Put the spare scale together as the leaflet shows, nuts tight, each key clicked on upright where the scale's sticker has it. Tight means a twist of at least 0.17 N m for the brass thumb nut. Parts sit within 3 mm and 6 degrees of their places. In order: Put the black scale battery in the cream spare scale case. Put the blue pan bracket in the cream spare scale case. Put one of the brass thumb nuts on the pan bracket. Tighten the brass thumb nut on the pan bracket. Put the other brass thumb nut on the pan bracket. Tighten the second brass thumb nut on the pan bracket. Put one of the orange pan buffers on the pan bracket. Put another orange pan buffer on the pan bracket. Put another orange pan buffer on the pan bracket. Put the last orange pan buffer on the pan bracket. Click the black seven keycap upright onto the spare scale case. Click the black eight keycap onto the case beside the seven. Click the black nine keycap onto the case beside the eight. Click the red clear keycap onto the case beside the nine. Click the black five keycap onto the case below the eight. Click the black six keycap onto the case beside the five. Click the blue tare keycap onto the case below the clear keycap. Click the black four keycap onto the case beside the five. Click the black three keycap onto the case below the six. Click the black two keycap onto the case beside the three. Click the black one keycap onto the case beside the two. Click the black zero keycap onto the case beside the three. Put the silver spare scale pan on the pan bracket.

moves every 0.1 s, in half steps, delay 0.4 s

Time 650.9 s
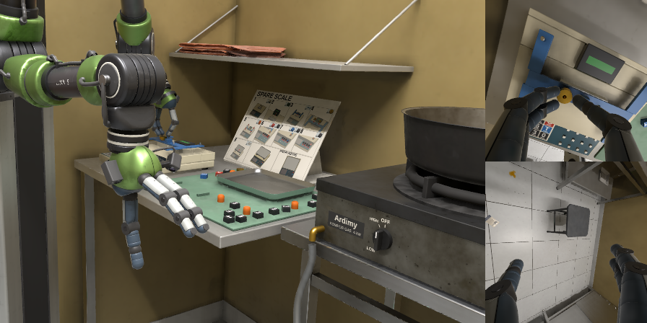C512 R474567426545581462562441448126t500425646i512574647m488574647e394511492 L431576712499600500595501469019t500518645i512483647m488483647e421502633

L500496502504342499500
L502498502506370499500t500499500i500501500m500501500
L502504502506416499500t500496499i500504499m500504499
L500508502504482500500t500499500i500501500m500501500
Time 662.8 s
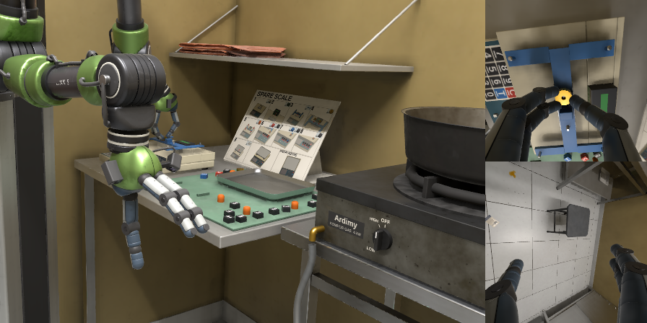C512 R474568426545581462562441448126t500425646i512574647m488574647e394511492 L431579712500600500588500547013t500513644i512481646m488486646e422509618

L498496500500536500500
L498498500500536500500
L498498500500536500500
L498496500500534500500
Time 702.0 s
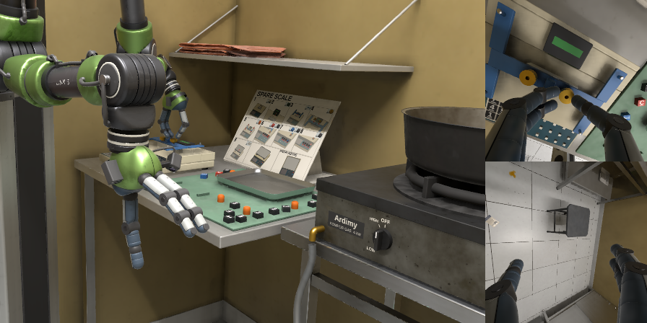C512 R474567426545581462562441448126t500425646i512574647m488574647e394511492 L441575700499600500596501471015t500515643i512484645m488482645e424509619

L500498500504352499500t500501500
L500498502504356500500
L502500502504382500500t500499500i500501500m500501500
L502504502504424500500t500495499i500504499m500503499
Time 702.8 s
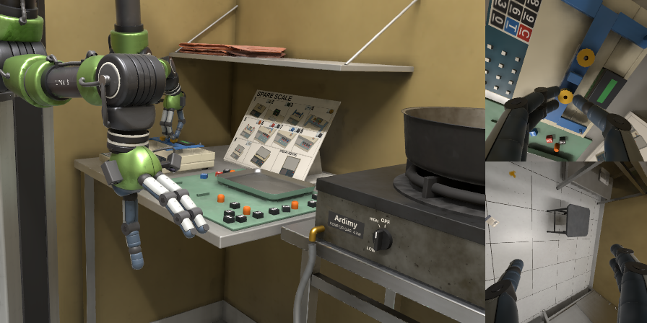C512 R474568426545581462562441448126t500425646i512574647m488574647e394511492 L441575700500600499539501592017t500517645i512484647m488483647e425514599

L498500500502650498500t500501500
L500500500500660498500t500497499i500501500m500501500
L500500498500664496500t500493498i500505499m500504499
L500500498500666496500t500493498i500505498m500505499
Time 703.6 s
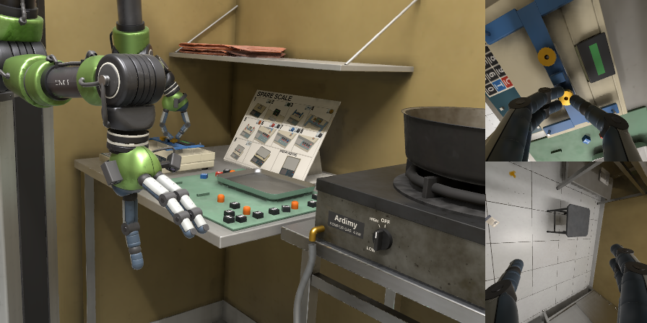C512 R474568426545581462562441448126t500425646i512574647m488574647e394511492 L441576700499600500599501510007t500513644i512490646m488487646e424511610

L500490500498410500500t500507501m500494501
L500494498500366500500t500504501i500496501
L500496498500346500500
L500498498502340498500
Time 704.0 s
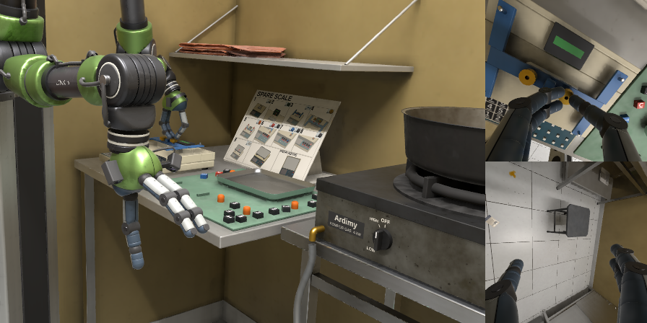C512 R474567426545581462562441448126t500425646i512574647m488574647e394511492 L441576700500600500590500456009t500513644i512488645m488487646e424508621

L500498500502338498500
L500498500504342499500
L500498502504352499500t500497500i500503500m500502500
L500502502506388499500t500497499i500502499
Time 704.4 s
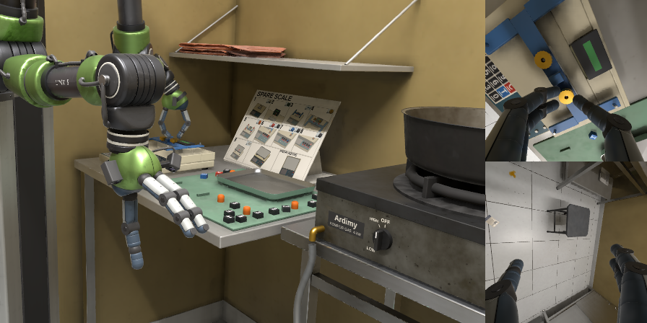C512 R474568426545581462562441448126t500425646i512574647m488574647e394511492 L441575700499600499595502530019t500519646i512483647m488483647e424512609

L502506502t500498500i500502500
L502508500504502500500t500498499i500502499
L500506498502562500500t500494498i500504499m500504499
L500504496500608500500t500499500i500501500m500501500
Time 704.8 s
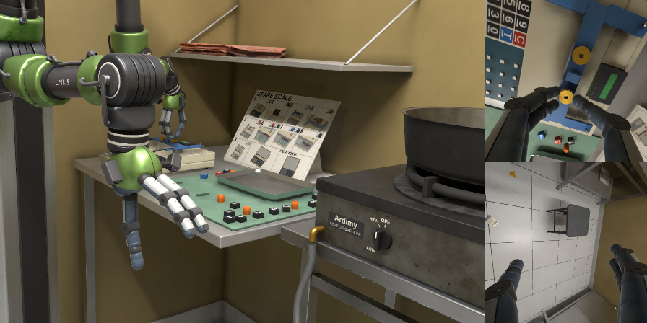C512 R474568426545581462562441448126t500425646i512574647m488574647e394511492 L440576700500600498545501589016t500517645i512484647m488484647e425514599

L498502498500638500500t500497499i500502499m500503499
L498500500500654498500t500496499i500503499m500503499
L498500500500662498500t500495498
L498500498500666496500t500494498i500503499m500504499
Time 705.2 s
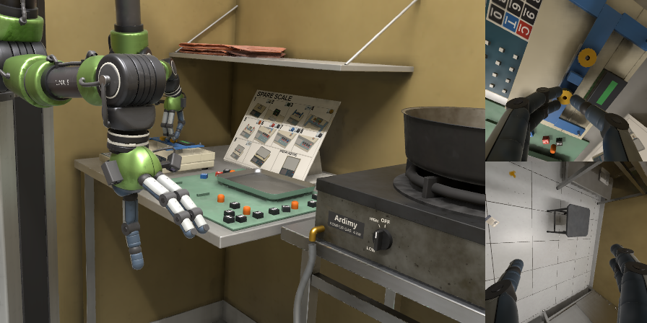C512 R474568426545581462562441448126t500425646i512574647m488574647e394511492 L441576699500600499551501586010t500514644i512487646m488486646e425514598

L500502496499666496500t500494498i500503499
L500498496499644496500t500496499i500502500m500503499
L499492496496598498500t500499500i500498501m500500499
L499488496496554498500t500504501i500494502m500496501
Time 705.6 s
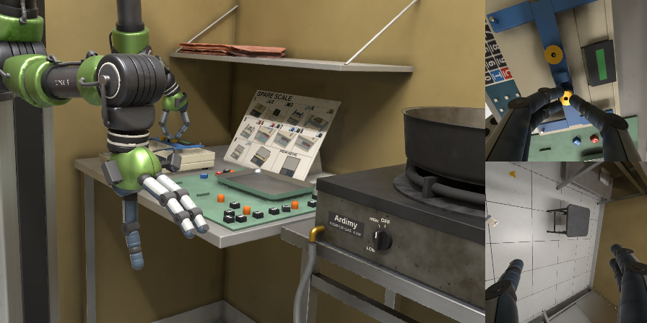C512 R474568426545581462562441448126t500425646i512574647m488574647e394511492 L441576700499600500599501514007t500512644i512489645m488488645e424511611

Lt500506502i500492502m500495501
Lt500506501
L500494496500502500500t500504501
hold
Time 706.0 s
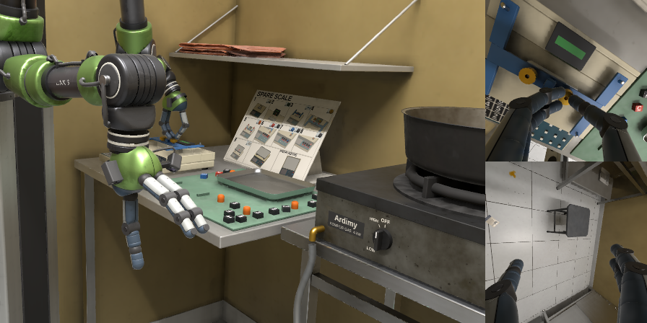C512 R474567426545581462562441448126t500425646i512574647m488574647e394511492 L441576700500600500589500454008t500513644i512489645m488487645e424507622

hold
hold
L498500500500452500500
L498500502500404500500
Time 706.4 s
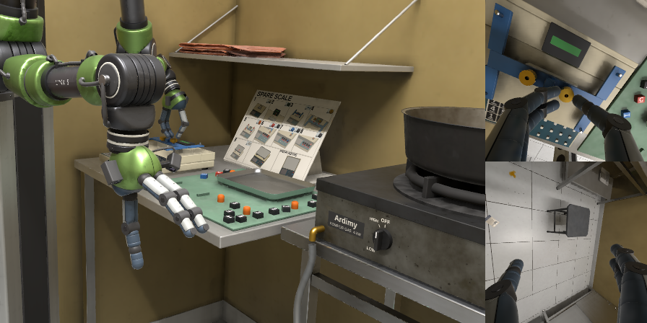C512 R474568426545581462562441448126t500425646i512574647m488574647e394511492 L441575699500600499587499451018t500518645i512483647m488483646e424507622

L498500502500362500500
L498498500502344500500
L498498500502338498500
L500498500502336498500
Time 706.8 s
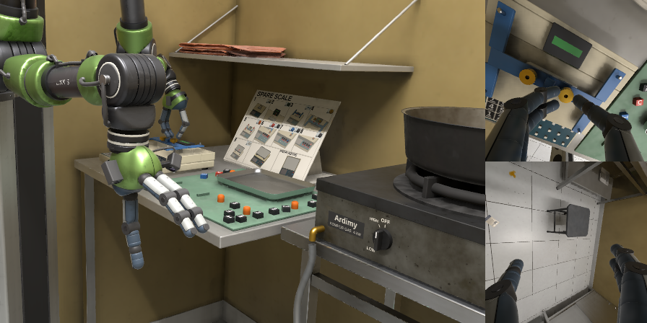C512 R474567426545581462562441448126t500425646i512574647m488574647e394511492 L441575700500600499592500460019t500519646i512483647m488483646e424507622

L500498500504342499500
L500498502504350499500t500498500i500502500m500501500
L500500502506384499500t500498499
L500504502t500499500i500501500m500500501
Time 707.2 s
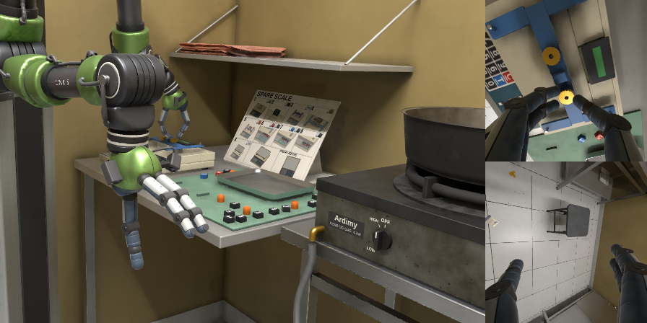C512 R474568426545581462562441448126t500425646i512574647m488574647e394511492 L441575700499600498592501538019t500519646i512483647m488483646e424512609

L502506500504494500500t500498500i500502500m500501500
L500506498502556500500t500495498i500504498m500504498
L500504496500604500500t500499500i500501500m500501500
L500502498500634500500t500497499i500503499m500504499
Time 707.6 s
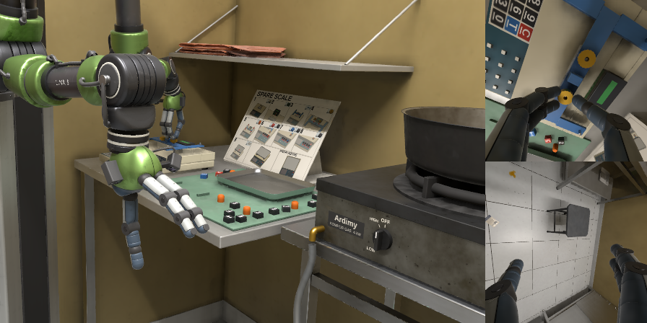C512 R474568426545581462562441448126t500425646i512574647m488574647e394511492 L441576700501600499538500592016t500517645i512484647m488483646e425514598

L500500498500652498500t500497499i500503499
L500500498500660498500i500503499
L500500498500664496500t500496499m500503499
L500500498500666496500t500496499i500502500
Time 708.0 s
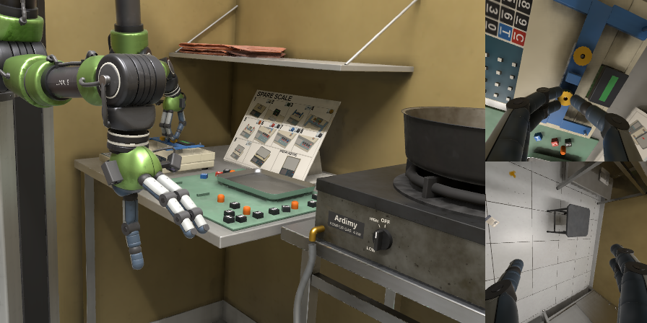C512 R474568426545581462562441448126t500425646i512574647m488574647e394511492 L441577700500600499563501577012t500515645i512486646m488485646e425514599

L500498498498648498500i500501500
L498492498496602498500t500499500i500498500m500500501
L498490498496538500500t500504501i500494501m500496501
L498490500498460500500t500506501i500493501m500495501
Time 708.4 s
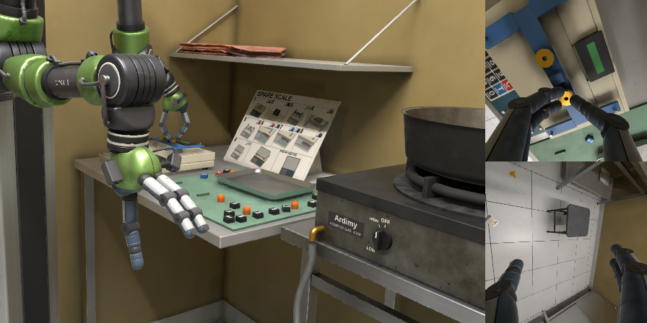C512 R474568426545581462562441448126t500425646i512574647m488574647e394511492 L441577700499600501600501494009t500514644i512489645m488487645e424510614

L498492500500398500500t500505501i500495501
L498496498500360500500t500503501
L500496498500342500500
L500498498500338498500
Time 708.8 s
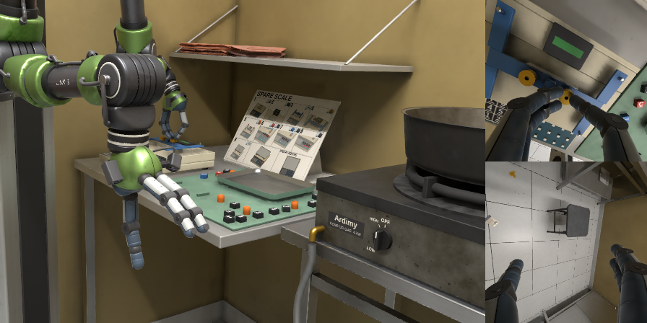C512 R474567426545581462562441448126t500425646i512574647m488574647e394511492 L441576700500600500591500459013t500516644i512485646m488485646e424508621

L502498500502338498500
L500496500504344499500
L502496502506356499500t500497500i500503500m500503500
L502500502506396499500t500497499i500501500m500502500
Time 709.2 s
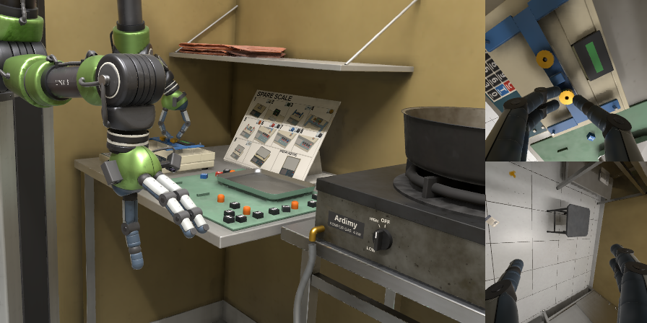C512 R474568426545581462562441448126t500425646i512574647m488574647e394511492 L441576700499600498594502534019t500519645i512483646m488483646e424512608

L502506502506446499500t500497500i500502500m500503500
L502508500504514500500t500497499m500502499
L500506498502570500500t500494498i500505499m500505499
L500504498500614500500t500499500i500501500m500501500
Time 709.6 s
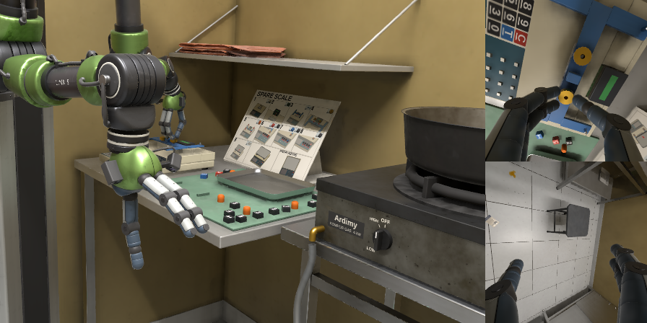C512 R474568426545581462562441448126t500425646i512574647m488574647e394511492 L440576700500600498549502587016t500517645i512484646m488484646e425514600

L498502500500642500500t500496499i500503499m500503499
L500500500500656498500t500493497i500505498m500505498
L500500500500664498500m500506498
L500500500500666496500m500505498
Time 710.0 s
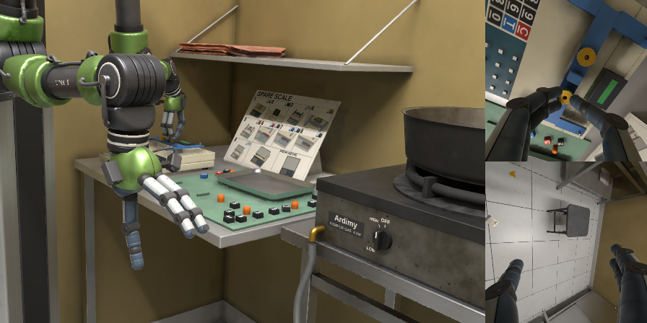C512 R474568426545581462562441448126t500425646i512574647m488574647e394511492 L441576699500600500553500585009t500513644i512487646m488487646e425514598

L500500500500666496500
L500496500499636496500t500497499i500502499m500504499
L500492502498588498500t500501501i500498501m500499500
L500490502498514498500t500506502i500494501m500496501
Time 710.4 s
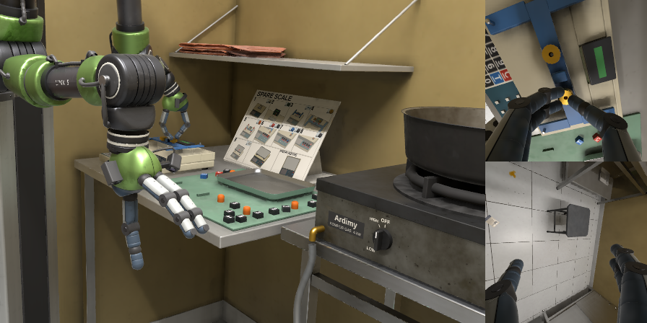C512 R474568426545581462562441448126t500425646i512574647m488574647e394511492 L441577699499600500598501521006t500511643i512489645m488488646e424512608

L498490502500440500500t500507502i500493502m500495501
L498494500500384500500i500495501m500495501
L498496498500354500500
L498496498500342498500m500499500
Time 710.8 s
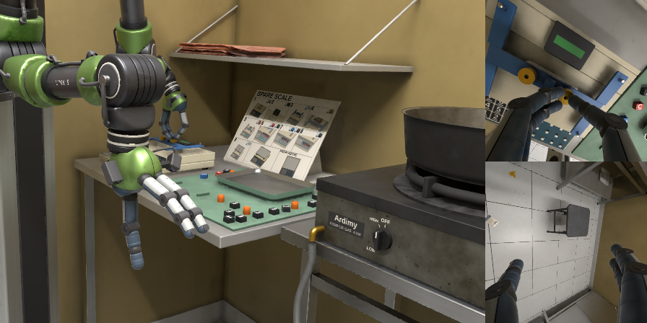C512 R474568426545581462562441448126t500425646i512574647m488574647e394511492 L441576700500600500590500456007t500512644i512489645m488487646e424508621

L498496500502338498500
L500496500502342498500
L500496502504348499500
L502498502504368499500t500499500
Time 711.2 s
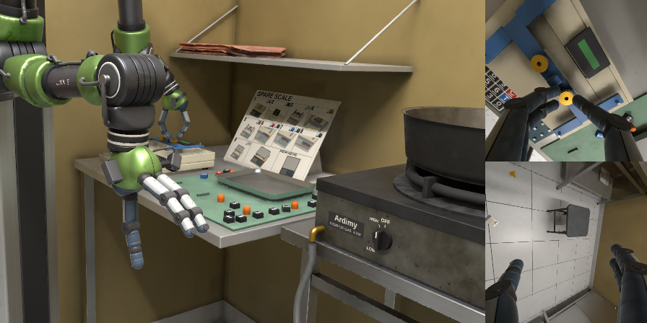C512 R474568426545581462562441448126t500425646i512574647m488574647e394511492 L441576700499600499598501520019t500518645i512483647m488482647e424511611

L502502502506410499500t500497499i500503499m500503499
L500506502504462500500t500497500i500503500m500503500
L500506500502528500500t500497499i500503499m500503499
L500504498500580500500t500496499i500503499m500504499
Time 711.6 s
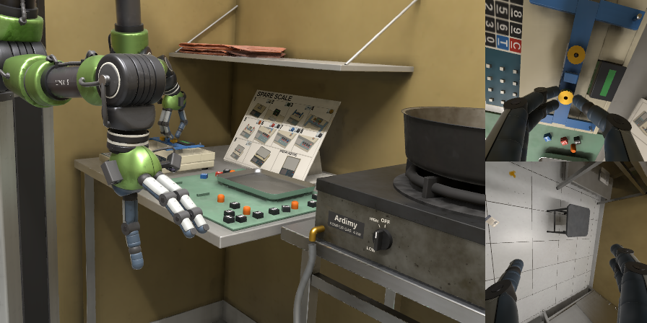C512 R474568426545581462562441448126t500425646i512574647m488574647e394511492 L440576700500600498560502580019t500518645i512483647m488483647e425513602

L500502498500622500500i500503499
L500500500502646498500t500496498i500504499m500504499
L500500500502658498500t500496499
L502500500502664496500i500503499m500503499
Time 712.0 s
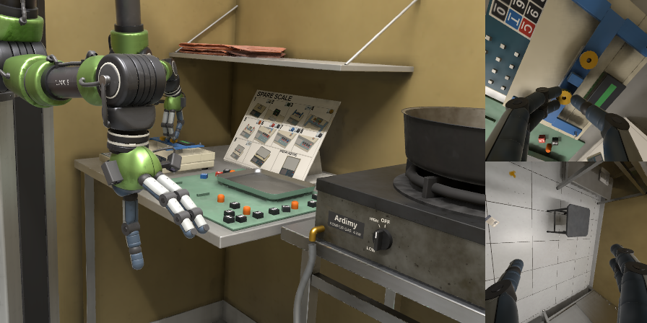C512 R474568426545581462562441448126t500425646i512574647m488574647e394511492 L441576700500600499544500590013t500515645i512485646m488485646e425514598

L502502498500666496500t500496499m500504499
L500502496499664496500i500502500
L499498496498628498500t500497499i500500501m500503499
L499492496496580498500t500502500i500496501m500499500
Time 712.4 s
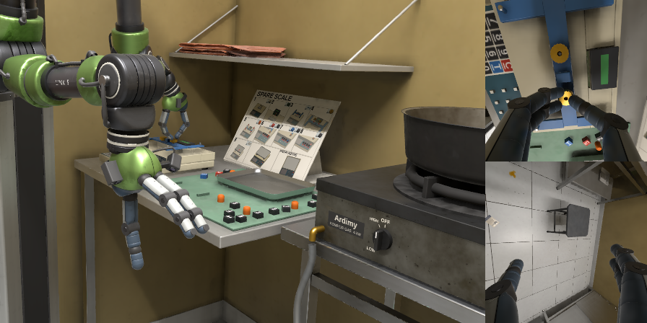C512 R474568426545581462562441448126t500425646i512574647m488574647e394511492 L441576700499600500593501537007t500512643i512489645m488487645e424512606

L499490496t500506502i500493502m500496501
Lt500507502i500493501m500495501
Li500495501
Lt500502500
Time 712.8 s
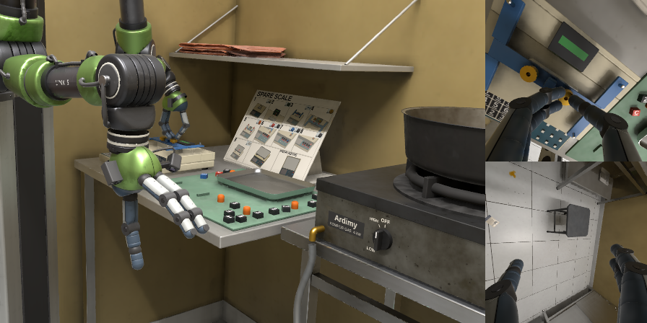C512 R474568426545581462562441448126t500425646i512574647m488574647e394511492 L441576700500600501590500456007t500512644i512490645m488488645e424508621

hold
hold
hold
hold
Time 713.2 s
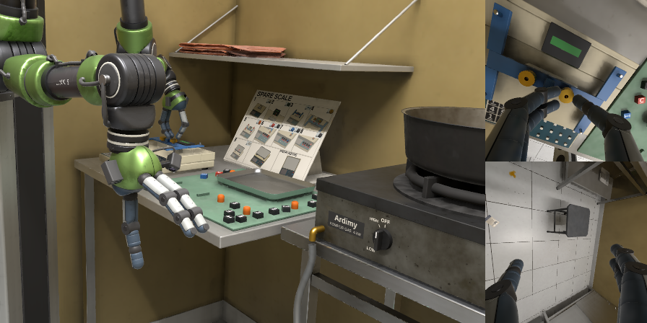C512 R474568426545581462562441448126t500425646i512574647m488574647e394511492 L441575699500600499587499451019t500519645i512483646m488483646e424507622

L498498500502452500500
L498498500502404500500
L498498498500362500500
L498498498500344498500
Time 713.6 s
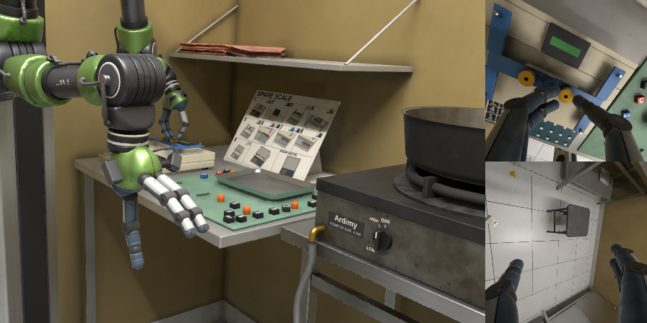C512 R474567426545581462562441448126t500425646i512574647m488574647e394511492 L441575699500600499587499451019t500519645i512483647m488483646e424507623

L500498498500338498500
L500498500502336498500
L500498500504344499500
L500498500504352500500i500501500
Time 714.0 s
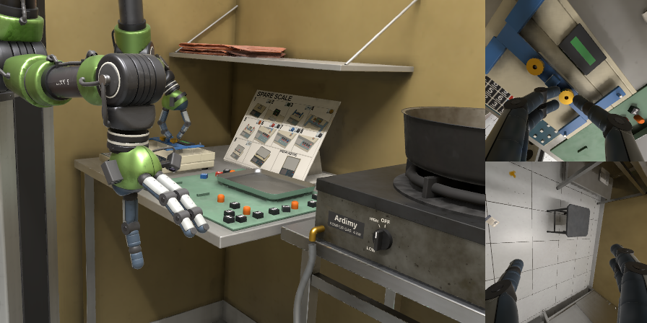C512 R474568426545581462562441448126t500425646i512574647m488574647e394511492 L441576700499600499600501507019t500519645i512483647m488483646e424511613

L502500502506384499500
L501506504506426499500t500496499i500503499m500503499
L501508504504490500500t500497500i500503500m500503500
L498508500502552500500t500498500m500502500
